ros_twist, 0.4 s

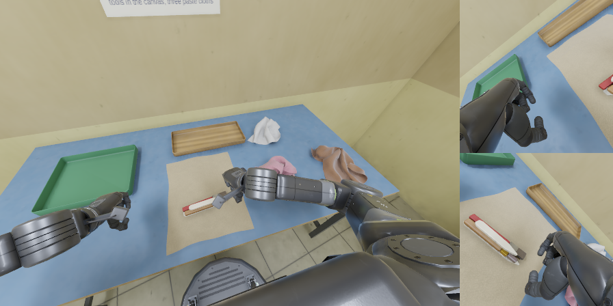R 348 -107 86, 0 0 -100, 98 21 0, 19, tips 17 23 106, 17 70 107, 7 43 74, -10 40 66, -21 39 59. L 351 230 100, -1 -9 -100, -100 -1 1, 15, tips 17 -26 107, 17 -69 108, 6 -43 74, -10 -40 66, -21 -40 60. Base. Camera 89 -20 599, 64 -19 -74, -27 -96 1

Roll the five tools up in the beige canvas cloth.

right_twist: {linear: {x: -0.022, y: -0.006, z: 0.008}, angular: {x: 0.01, y: -0.02, z: 0.00}}
right_gripper: {position: 0.019}
right_thumb: {thumb_x: 0.000, thumb_y: 0.000, thumb_z: 0.000}
right_index: {index_x: 0.000, index_y: 0.000, index_z: 0.000}
right_middle: {middle_x: 0.000, middle_y: 0.000, middle_z: 0.000}
right_ring: {ring_x: 0.000, ring_y: 0.000, ring_z: 0.000}
right_little: {little_x: 0.000, little_y: 0.000, little_z: 0.000}
left_twist: {linear: {x: -0.022, y: -0.006, z: 0.010}, angular: {x: 0.01, y: -0.02, z: 0.00}}
left_gripper: {position: 0.016}
left_thumb: {thumb_x: 0.000, thumb_y: 0.000, thumb_z: 0.000}
left_index: {index_x: 0.000, index_y: 0.000, index_z: 0.000}
left_middle: {middle_x: 0.000, middle_y: 0.000, middle_z: 0.000}
left_ring: {ring_x: 0.000, ring_y: 0.000, ring_z: 0.000}
left_little: {little_x: 0.000, little_y: 0.000, little_z: 0.000}
cmd_vel: {linear: {x: -0.108, y: -0.023}, angular: {z: 0.007}}
